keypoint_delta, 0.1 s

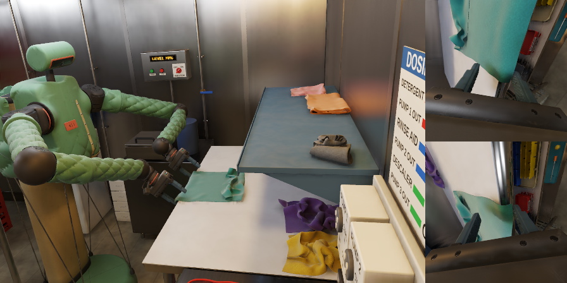R -203 733 1340, 76 65 -8, -64 76 6, 64. L -149 732 1593, 76 62 -20, -60 78 16, 64. Base. Camera 1646, -3 34 94, 100 8 0

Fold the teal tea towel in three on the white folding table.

R497490500495507499507494498 L497490500508492499496505502
